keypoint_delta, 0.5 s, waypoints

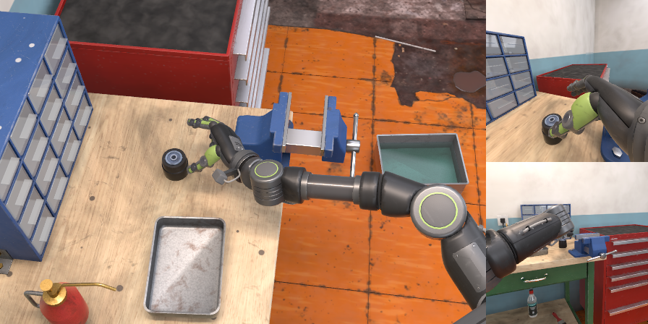R -128 1045 733, -78 59 19, 2 -28 96, 83, tips 16 0 113, 25 99 110, 7 100 114, -12 46 64, -26 44 58. Camera 2057, -2 83 55, 100 3 0

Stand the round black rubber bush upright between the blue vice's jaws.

R501533500t500500499i500500500r500500500l500500500
